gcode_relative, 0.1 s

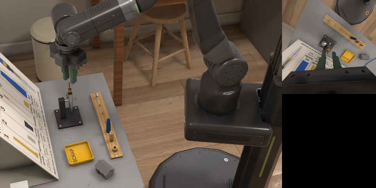R 564 123 987, 0 0 -100, -87 50 0, 20. Camera 308 1238 1991, 2 -73 -69, -100 -7 5

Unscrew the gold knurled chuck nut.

G91 G1 X0.5 Y-0.2 Z-7.5 A-0.1 B-0.1 C-4.0 S19.6
